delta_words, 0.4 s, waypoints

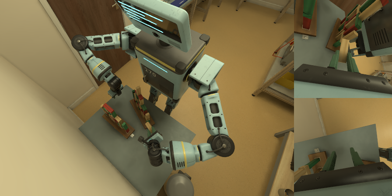R -268 898 547, -19 97 16, 64 0 77, 44. L 3 841 244, -9 59 80, 74 -50 45, 24. Base. Camera 1009, -2 87 50, 100 3 0

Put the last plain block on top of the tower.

R right 0 L left 66 up 90 away 27 tipaway 15 ccw 30 tipright 29 close 10 B500500500
